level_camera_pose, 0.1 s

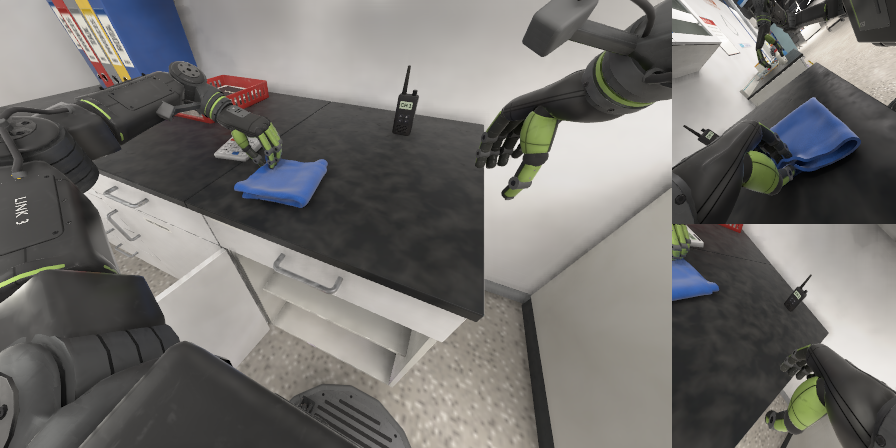R 235 180 282, -1 100 1, 5 -1 100, 62, tips 15 8 124, 21 85 126, 4 85 125, -13 86 122, -27 88 109. L -169 285 492, 28 96 -8, -92 30 25, 6, tips 16 -38 123, 21 -59 125, 4 -59 125, -13 -58 121, -28 -59 109. Camera 1195, 0 71 70, 100 0 0
R559545321499600501505499600062t500500500i500500500m500500500r500500500l500500500 L458571373528596492408530525006t500500500i500500500m500500500r500500500l500500500

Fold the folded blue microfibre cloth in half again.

L458571373528596492408530525017t499509501i500496500m500496500r500494500l500494500
